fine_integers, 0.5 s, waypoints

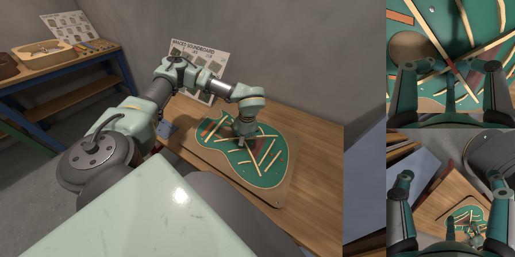R 332 -300 219, 0 0 -100, -35 94 0, 142, tips 0 -82 147, 71 41 147, -71 41 147. L 491 144 37, 17 -7 -98, 79 -58 18, 23, tips 0 19 132, 17 -10 133, -17 -10 133. Base. Head 45 50. Camera 80 54 529, 45 46 -77, 71 -71 0
33234,-30038,21913,-5537,30908,75,14210,0,-8185,14667,7072,4077,14674,-7077,4075,14672,49073,14394,3706,26633,13609,1821,2263,0,1942,13245,1677,-981,13257,-1651,-961,13277,0,0,0,7851,8704

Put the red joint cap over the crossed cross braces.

33249,-30084,21894,-5537,30910,79,14210,0,-8180,14669,7073,4070,14675,-7073,4070,14675,48991,14420,8424,27970,14309,-4,2282,0,1937,13246,1690,-984,13251,-1736,-922,13267,2,-21,-2,7849,8704
